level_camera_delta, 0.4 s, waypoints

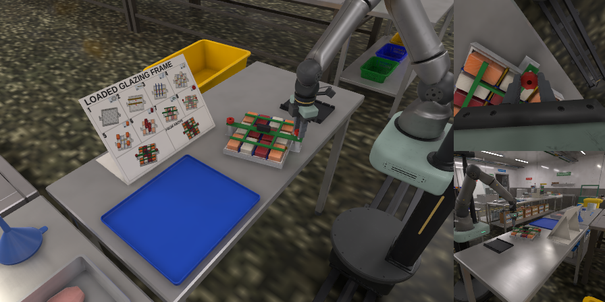R 244 668 881, 0 100 0, 29 0 -96, 27. Base. Camera 749, -1 65 76, 100 1 0

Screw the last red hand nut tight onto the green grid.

R501502500500500500497
